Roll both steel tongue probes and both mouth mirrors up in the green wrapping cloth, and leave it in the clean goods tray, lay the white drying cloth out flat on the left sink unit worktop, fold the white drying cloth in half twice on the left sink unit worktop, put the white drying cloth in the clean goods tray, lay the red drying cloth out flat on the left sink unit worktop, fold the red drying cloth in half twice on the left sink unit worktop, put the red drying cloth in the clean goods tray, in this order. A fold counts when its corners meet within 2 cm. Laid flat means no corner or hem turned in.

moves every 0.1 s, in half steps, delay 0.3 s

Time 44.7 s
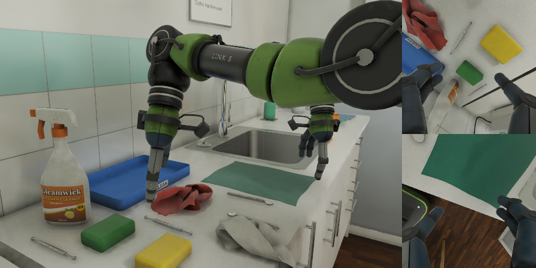C514 R580568461497597526505474596087t500448646i512552647m488552647e641511400 L479553395484595526493525404089t500553646i512447647m488447647e550498334

R520462436491544511500t500511493i500488493m500488493 L495480483483542505500t500487499i500511500m500511500
R522460431489544511500t500505499i500496500m500496500 L496482482483542505500t500495493i500505493m500505493
R524456425486544512500t500514498i500489499m500489499 L495482483483542505500t500497493i500505493m500505493
R526454419483542512500t500505493i500495492m500495492 L495482483483544505500t500497489i500504489m500504489
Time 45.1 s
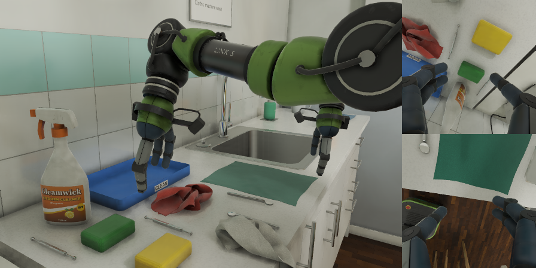C514 R582563452497597524531478593072t500455645i512544646m488544646e648516392 L478550392488597521469516406069t500543645i512457646m488457646e550498334

R527450414481542511500t500509486i500490486m500490486 L495480483483544505500t500494493i500503496m500503496
R529448411479540511500t500505487i500494487m500494487 L497480485486542504500t500493498i500504499m500504499
R526452421480534509500t500501497i500503500m500503500 L498484486488536503500t500499496i500502496m500502496
R522462436484526508500t500504498i500497499m500497499 L499488489489528504500t500498496i500503494m500503494
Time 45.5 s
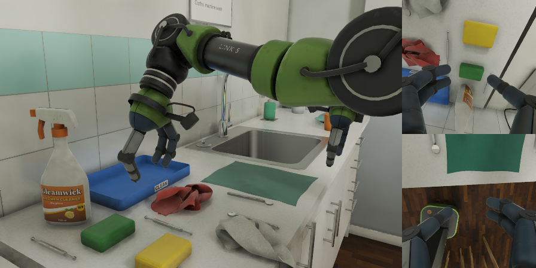C514 R585556439496599517554488584051t500466637i512533638m488533638e655520384 L477548390490598515447507416053t500535634i512465636m488465636e551499333

R514476460489516504500t500502499i500497498m500497498 L499492492
R507488478t500501497i500497495m500497495 Lt500497497i500503497m500503497
Rt500501498i500499497m500499497 Lt500501500i500499500m500499500
Ri500499499m500499499 L501498498500502500500t500493497i500506498m500506498
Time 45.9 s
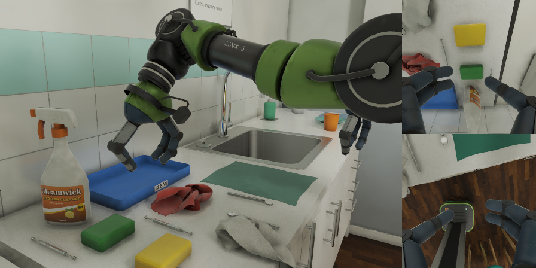C514 R589550428493599508567498574043t500470631i512530633m488530633e661522378 L477546388491599510433501426046t500532630i512469631m488469631e553501332

L501498498t500498500i500502500m500502500
Lt500495498i500503499m500503499
Lt500502501i500500501m500500501
hold
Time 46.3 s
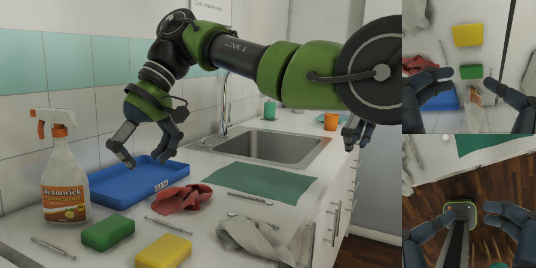C514 R589549427493600507568500573041t500471629i512529630m488529630e662522377 L476546388490599510432501427038t500527628i512472630m488472630e553501332

Lt500502501
R504498498 L504498498
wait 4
B502499502
B509497506
B520495513
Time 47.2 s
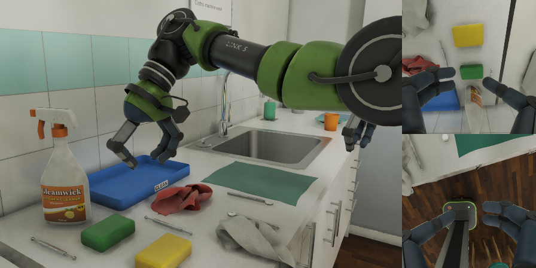C514 R589549427493600507568499573040t500471629i512528630m488528630e662522377 L477545387491599510432501427040t500529629i512472631m488472631e553501332

L498500503 B530493520
B538490525
B543489529
B547488532
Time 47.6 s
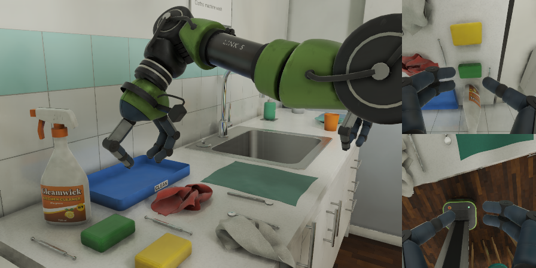C514 R584548429493599507566499575040t500471629i512528630m488528630e655522385 L473545387490599510434501425040t500529629i512472631m488472631e548501336

B548488532
B547488531
B543490529
B537491526
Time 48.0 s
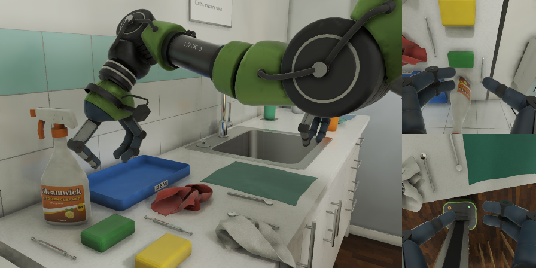C514 R562549442492600506559500581040t500471629i512528630m488528630e638522403 L455546389490599508441501419040t500529629i512472631m488472631e536501344

B529493520
B520495514
B510497507
hold
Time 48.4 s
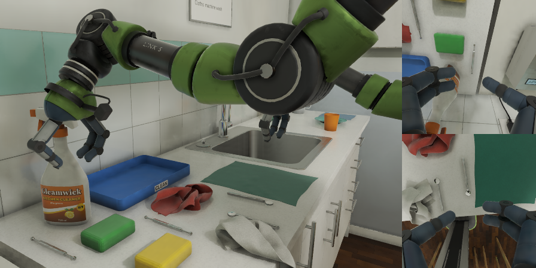C514 R542549450492600505552500586040t500471629i512528630m488528630e622523416 L440546388489599508448501415040t500529629i512472631m488472631e525501349

hold
hold
hold
hold
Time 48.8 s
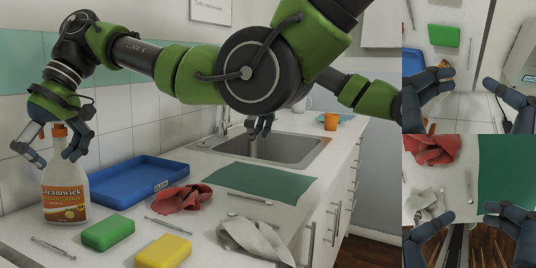C514 R538549451492600505550499586040t500471629i512528630m488528630e620523417 L437545387489599507449501414040t500529629i512472631m488472631e524502350

hold
hold
hold
hold
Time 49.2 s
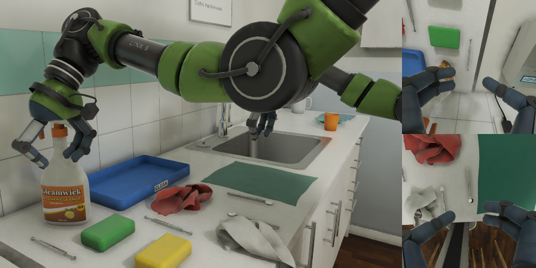C514 R538549451492600505550499586040t500471629i512528630m488528630e619522418 L437545387489599507449501414040t500529629i512472631m488472631e523501350

R504500498 L504498498
R501510498e495510503 L501510498e495506503
R500526500e495526503 L500526500e496524502
R500546500e496544502 L500546500e496540502
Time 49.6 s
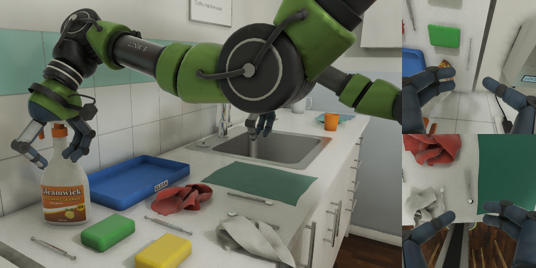C514 R538549451492600505550499586040t500471629i512528630m488528630e620522418 L437545387489599507449501414040t500529629i512472631m488472631e523501350

R500560500e500552500 L501560498e499550502
R501564498e500554500 L503562500e499552502
R504560498e500554500 L504560498e499552502
R504556498e499554502 L504556498e498552503
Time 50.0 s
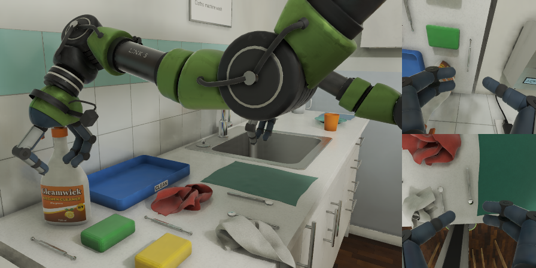C514 R538554451492600505550499586040t500471629i512528630m488528630e620528418 L437550388489599507449501414040t500529629i512472631m488472631e523507350

R503552500e496554502 L502554497e496552502
R501550498e496554502 L501550498e496552502
R500544500e495554503 L501544498e496550502
R501532498e493546505 L501530498e495542503
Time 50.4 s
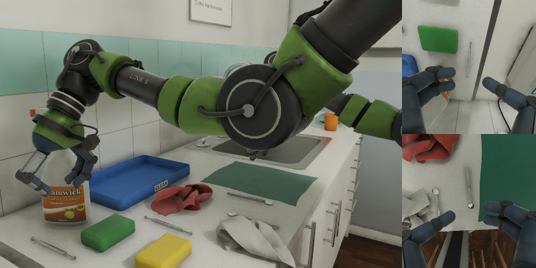C514 R538564451492600505550499586040t500471629i512528630m488528630e620537417 L437560387489599507449501414040t500529629i512472631m488472631e523516350

L503516500
hold
hold
hold
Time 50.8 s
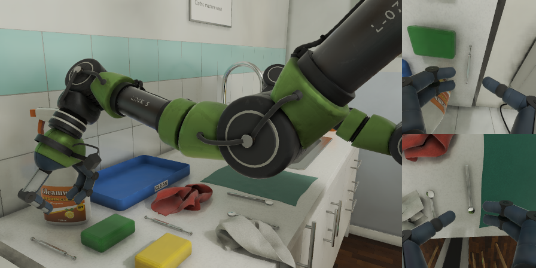C514 R538571451492600505550499586040t500471629i512528630m488528630e620545418 L437567387489599507449501414040t500529629i512472631m488472631e523523350

R499518502498500496500t500503500i500497500m500497500
R493536505495498493500t500503499i500498499m500498499
R490562510493498489500t500503500i500497500m500497500
R487578510493496487500t500505500i500495500m500495500
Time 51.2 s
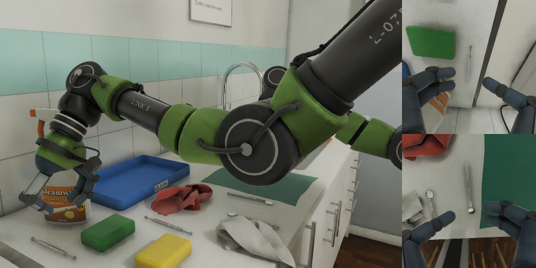C514 R538571451492600505550499586040t500471629i512528630m488528630e619545418 L437568387489599507449501414040t500529629i512472631m488472631e523524350

R491574508493498489500 L501498498
R495560503495498493500t500504500i500496500m500496500
R499546502t500504500i500495500m500495500
R501538498t500505498i500496499m500496499
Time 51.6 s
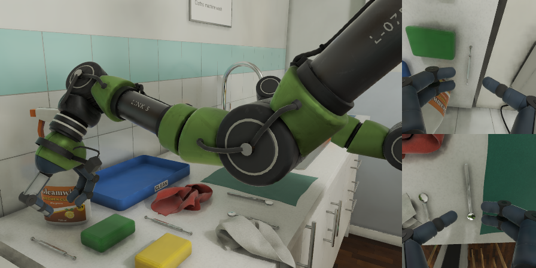C514 R536581452498600501549500587031t500475629i512524630m488524630e616544420 L437568388489599507449501414040t500529629i512472631m488472631e523524350

R503530500t500502500i500498500m500498500
R503524500t500504498i500497499m500497499
Rt500499501i500501501m500501501
R501508498t500502500i500498500m500498500
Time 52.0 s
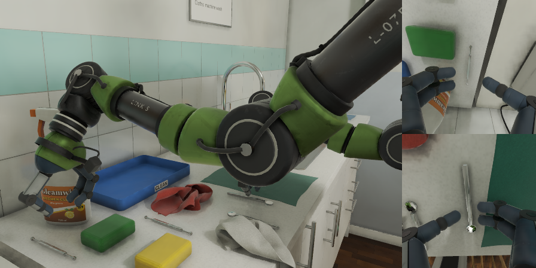C514 R536589452500600500549500587021t500481628i512519630m488519630e616544420 L437568387489599507449501414040t500529629i512472631m488472631e523524350

Rt500498502i500501501m500501501
Rt500499501
hold
hold
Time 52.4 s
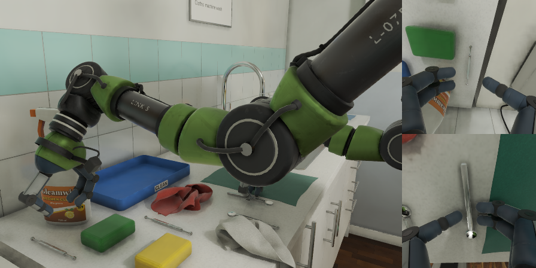C514 R536592453500600500549500587019t500482628i512518630m488518630e616544420 L437568387489599507449501414040t500529629i512472631m488472631e523524350

hold
hold
R501500498
hold
R501502498
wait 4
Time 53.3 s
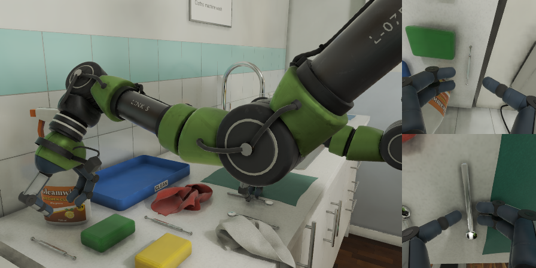C514 R536592452500600500549500587021t500481629i512519631m488519631e616544420 L437568387489599507449501414040t500529629i512472631m488472631e523524350

hold
R503500500
hold
hold
hold
R501500498
hold
R501502498
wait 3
Rt500499501
hold
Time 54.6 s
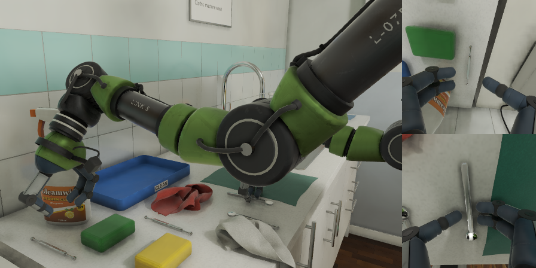C514 R536593452500600500549500587021t500481629i512519631m488519631e616544420 L437568387489599507449501414040t500529629i512472631m488472631e523524350

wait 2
Rt500504501i500495500m500495500
R503500500
Rt500505500i500495500m500495500
R502500501t500505500i500495500m500495500
Rt500505500i500495500m500495500
Rt500505500i500495500m500495500
Rt500505500i500495500m500495500
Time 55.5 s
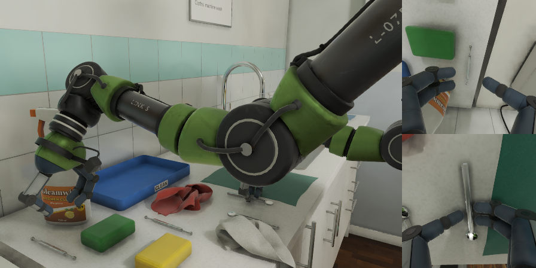C514 R536593452500600500549500587012t500485629i512514631m488514631e616544420 L437568387489599508449501414040t500529629i512472631m488472631e523523350

Rt500500499i500499499m500499499
Rt500502498i500498498m500498498
hold
Rt500504498i500497498m500497498
Ri500498499m500498499
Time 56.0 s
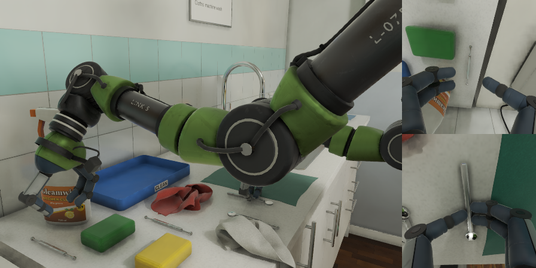C514 R536593453500600500549500587005t500489630i512510631m488510631e616544420 L437568387489599508449501414040t500529629i512472631m488472631e523524350

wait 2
R501492498
R503484500
R501478498
R501474498
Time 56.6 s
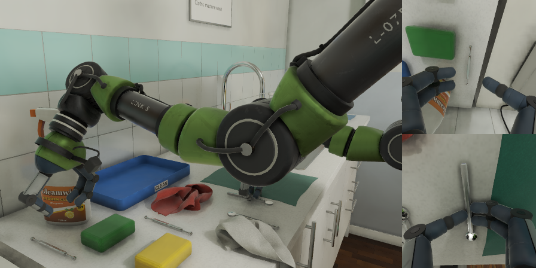C514 R536593453500600500549500587004t500489629i512510630m488510630e616544420 L437568387489599507449501414040t500529629i512472631m488472631e523524350

R501474498
R501474498
R501474498i500498500m500498500
R503474500i500498500m500498500
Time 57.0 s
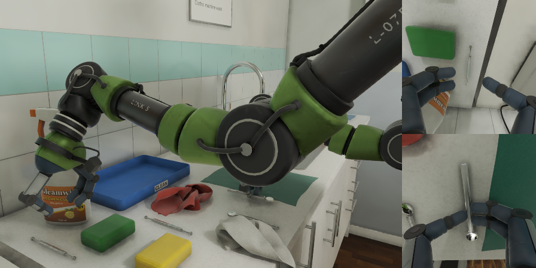C514 R536589453500600500549500587001t500491628i512509630m488509630e616544420 L437568387489599507449501414040t500529629i512472631m488472631e523524350

R501504498t500502502i500496501m500496501
Ri500496501
Rt500498502i500501501m500501501
Rt500501499i500498499m500498499
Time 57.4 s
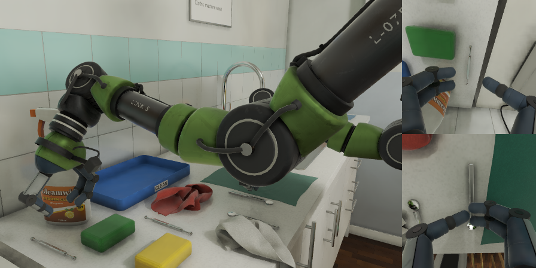C514 R536586453500600500549500587000t500493628i512507630m488507630e616544420 L437568387489599507449501414040t500529629i512472631m488472631e523524350

R503500500t500503498i500497498m500497498
R503498500
R504494501500502500500t500499500i500501500m500501500
R503488502500504500500t500495501i500505501m500505501
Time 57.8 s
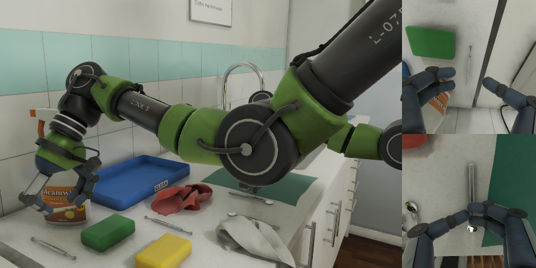C514 R536588452500600500549500587000t500494628i512505630m488505630e616544420 L437568387489599507449501414040t500529629i512472631m488472631e523524350

R505482504500506500500t500485502i500514501m500514501
R503478505500508500500t500494501i500507501m500506501
R503478505t500489500i500512500m500512500
R505482504502506501500t500487500i500515500m500515500
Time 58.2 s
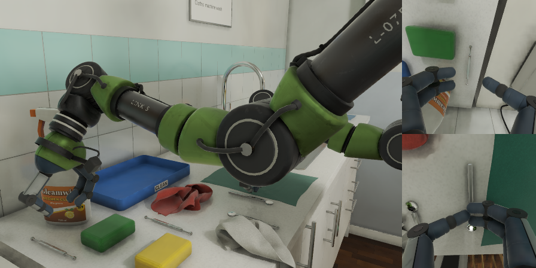C514 R536587453500600500550500587002t500489629i512509630m488509630e616544420 L437568387489599507449501414040t500529629i512472631m488472631e523524350

Rt500487500
R503494500
hold
hold
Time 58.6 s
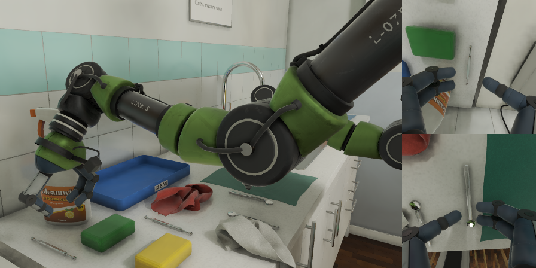C514 R536584454500600500553500585032t500475630i512524631m488524631e616544420 L437568387489599507449501414040t500529629i512472631m488472631e523524350

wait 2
Rt500496503i500503503m500503503
Rt500484512i500514512m500514512
Rt500468517i500531517m500531517
Rt500463513i500540512m500540512
Rt500470505i500528505m500528505
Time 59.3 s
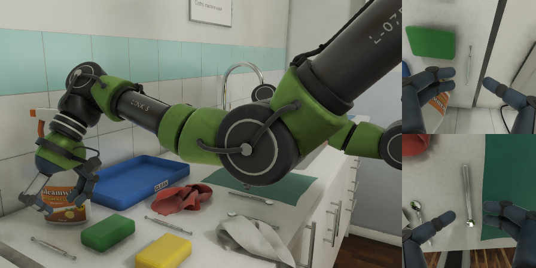C514 R536583454500600500553500585043t500470631i512529632m488529632e616544420 L437568387489599507449501414040t500529629i512472631m488472631e523524350

Rt500483500
Rt500492499i500507499m500507499
hold
Rt500500499i500500499m500500499
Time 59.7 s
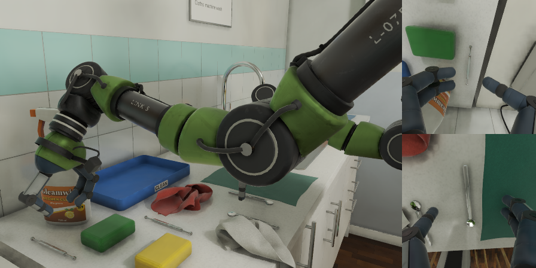C514 R536583454500600500553500585121t500430646i512569647m488568647e616544420 L437568387489599507449501414040t500529629i512472631m488472631e523524350

Rt500505500i500495500m500495500
R503502500t500506500i500493500m500493500
Rt500512500i500488500m500487500
R503504500t500511500i500488500m500488500
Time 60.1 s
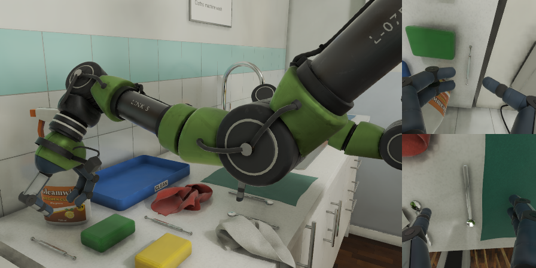C514 R536583454500600500553500585126t500427646i512570646m488570646e616544420 L437568387489599507449501414040t500529629i512472631m488472631e523524350

R501504498t500511500i500488500m500488500
R501504498t500511500i500488500m500488500
R501504498t500511500i500488500m500488500
Rt500511500i500488500m500488500
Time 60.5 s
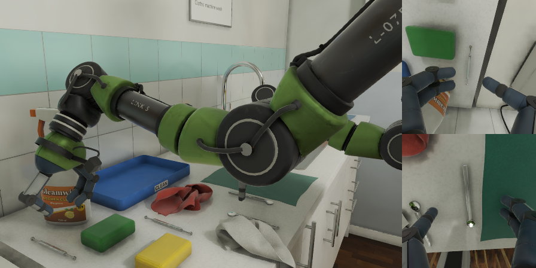C514 R536584454500600500553500585100t500440646i512557647m488557646e616544420 L437568387489599507449501414040t500529629i512472631m488472631e523524350

R501504498498500499500t500511500i500488500m500488500
Rt500511500i500488500m500488500
R501504498t500511500i500488500m500488500
R503504500t500512500i500488500m500488500
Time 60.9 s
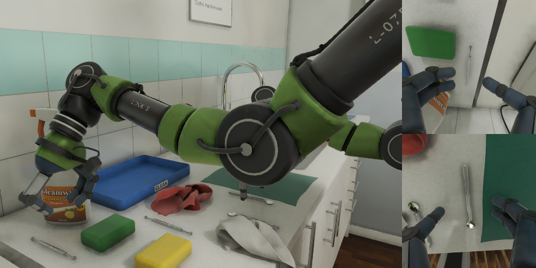C514 R536585454500600500553500585074t500453646i512543647m488543646e616544420 L437568387489599507449501414040t500529629i512472631m488472631e523524350

R503508500t500512500i500488500m500488500
R503514500t500512500i500488500m500488500
R501516498t500513500i500489500m500490500
R501514498t500504499i500498500m500498500
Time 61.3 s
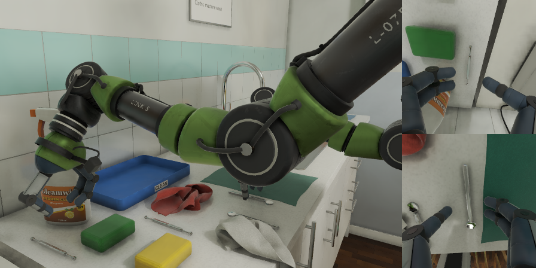C514 R536586454500600499553500585046t500466646i512530647m488530647e616544420 L437568387489599507449501414040t500529629i512472631m488472631e523524350

Rt500502500i500499500m500499500
Rt500502500i500499500m500499500
Rt500506499i500495499m500495499
Rt500504500i500497500m500497500
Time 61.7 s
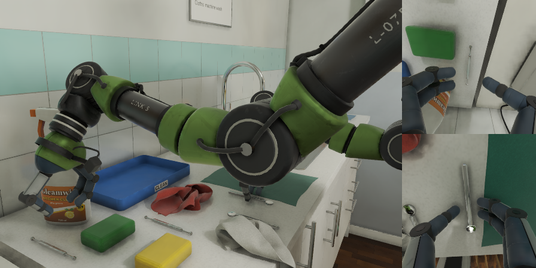C514 R536588454500600499553500585030t500475645i512522647m488522647e617544420 L437568387489599507449501414040t500529629i512472631m488472631e523524350

Rt500503499i500497499m500497499
Rt500500501i500500501m500500501
R501500498
R501502498503498500500
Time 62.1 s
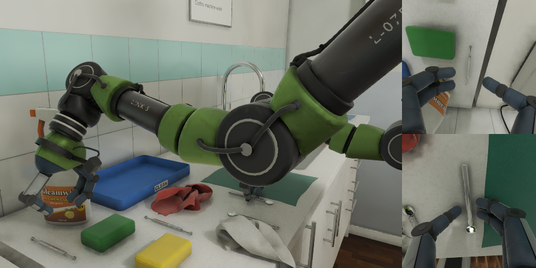C514 R536589454500600500553500585023t500480646i512519647m488519647e617544420 L437568387489599507449501414040t500529629i512472631m488472631e523524350

R501504498
Rt500500499i500500499
R503502500500500500500
Rm500500499
hold
R503502500
hold
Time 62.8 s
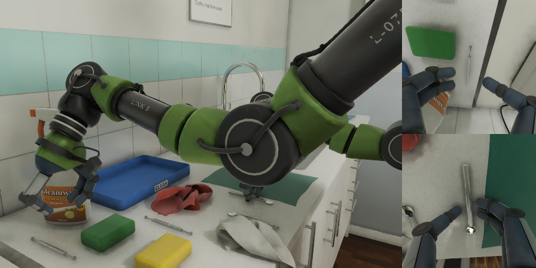C514 R536589454500600500553499585023t500480645i512519646m488519647e617544420 L437568387489599508449501414040t500529629i512472631m488472631e523523350

Rt500502500i500498500m500498500
Rt500505499i500497499m500496499
hold
Rt500499501i500501501m500501501
Ri500502501
Rt500495502m500503501
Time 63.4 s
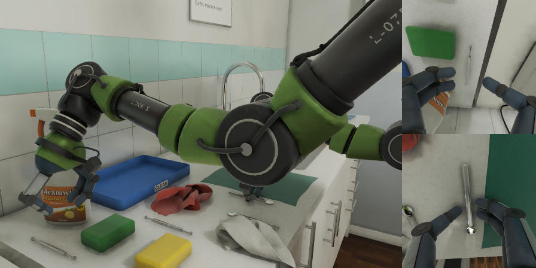C514 R536589454500600500553500585019t500482645i512518646m488517646e617544420 L437568387489599508449501414040t500529629i512472631m488472631e523524350

R501502498
Rt500495501m500503500
hold
Rt500498501i500499500m500500501
Rt500503500i500496500m500496500
R501502498
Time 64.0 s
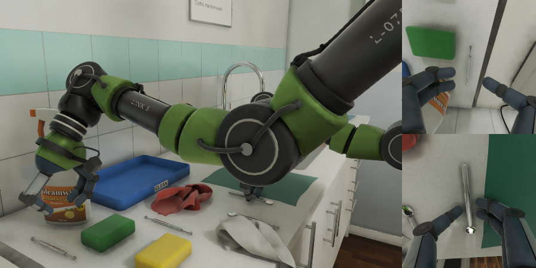C514 R536589454500600500553500585021t500481645i512519646m488520646e617544420 L437568387489599507449501414040t500529629i512472631m488472631e523523350

Rt500504500i500496500m500495500
Rt500504500i500495500m500495500
Rt500504500m500495500
Rt500504500i500495500m500495500
Rt500504500i500495500m500495500
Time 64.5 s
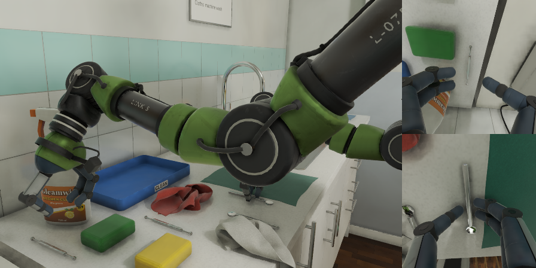C514 R536589453500600500553500585015t500483645i512515646m488516647e616544420 L437568387489599508449501414040t500529629i512472631m488472631e523523350

R503500500t500504500i500495500m500495500
Rt500504500i500495500m500495500
Rt500499500i500500499m500495500
R503502500t500503499i500497499m500498499
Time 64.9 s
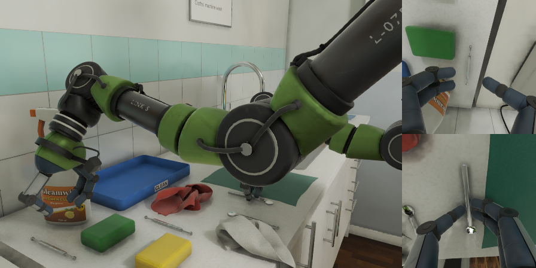C514 R536589454500600500553500585006t500487645i512510647m488510647e616544420 L437568387489599508449501414040t500529629i512472631m488472631e523523350

Rt500506497i500495498m500496498
R501500498t500508497i500495498
Rm500496498
hold
R503500500i500495498
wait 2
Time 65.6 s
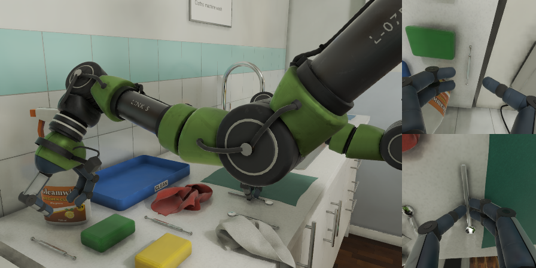C514 R536589454500600500553500585003t500488645i512508646m488508647e617544420 L437568387489599507449501414040t500529629i512472631m488472631e523524350

R503498500
R501496498
R501494498
R501490498
R500488500
R501488498t500503499i500497499
R501486498t500501500i500498500
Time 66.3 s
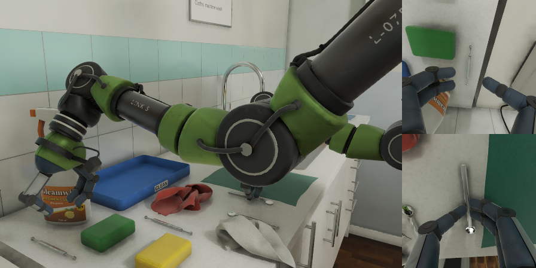C514 R536588454500600500553500585003t500489645i512508646m488508647e617544420 L437568387489599507449501414040t500529629i512472631m488472631e523524350

R501486498t500501500i500498500m500498500
R501500498t500499502i500500501m500500501
Rt500501502i500500501m500499501
hold
